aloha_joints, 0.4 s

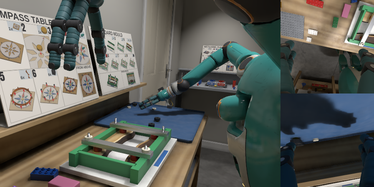R joints 53 108 -77 108 164 16 -137, 507 -545 911, 83 -6 -56, 16 98 13, 126, tips 0 -76 145, 12 74 147, -12 75 147. L joints 116 79 -66 83 -71 116 -54, 470 337 1199, 0 0 -100, 0 -100 0, 126, tips 0 75 145, 12 -74 147, -12 -74 147. Torso joints 458. Base. Camera 298 702 1218, 19 -96 -19, -98 -20 5
[2.018, 1.382, -1.153, 1.455, -1.248, 2.021, -0.943, 1.00, 0.000, 0.075, 0.145, 0.012, -0.074, 0.147, -0.012, -0.074, 0.147, 0.924, 1.890, -1.342, 1.889, 2.865, 0.271, -2.395, 1.00, 0.000, -0.076, 0.145, 0.012, 0.074, 0.147, -0.012, 0.075, 0.147, 0.458, 0.000, 0.000, 0.000]

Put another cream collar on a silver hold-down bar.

[2.027, 1.384, -1.163, 1.455, -1.244, 2.018, -0.944, 1.00, 0.000, 0.075, 0.145, 0.012, -0.074, 0.147, -0.012, -0.074, 0.147, 1.562, 1.832, -1.976, 1.850, 2.883, 0.288, -2.401, 1.00, 0.000, -0.076, 0.146, 0.012, 0.074, 0.147, -0.012, 0.074, 0.147, 0.457, 0.000, 0.000, 0.000]
